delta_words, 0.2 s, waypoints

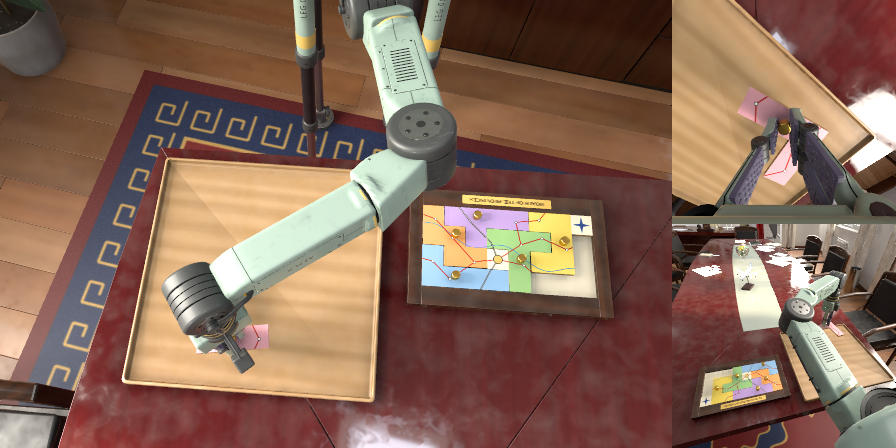R -171 942 167, 0 100 -1, -81 -1 -58, 14. Base. Camera 1050, 0 93 36, 100 0 0

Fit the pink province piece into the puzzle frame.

R right 54 up 3 away 13 ccw 8 close 6 B500500500
